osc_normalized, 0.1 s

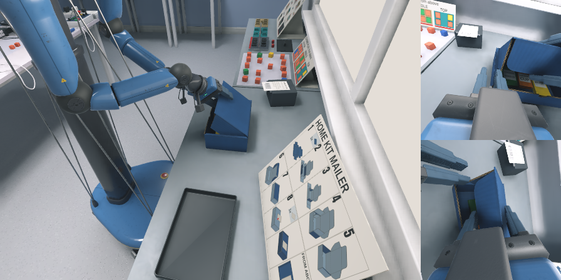R 453 79 128, 56 45 -70, 77 3 63, 61. L 414 179 96, 94 5 -33, 5 -100 -3, 20. Base. Camera 584 -740 675, -17 72 -67, 98 19 -4

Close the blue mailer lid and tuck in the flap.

[-0.019, 0.002, 0.019, -0.053, 0.201, -0.028, -0.62, 0.006, 0.079, 0.030, 0.102, 0.031, 0.022, -0.29, 0.000, 0.000, 0.000]
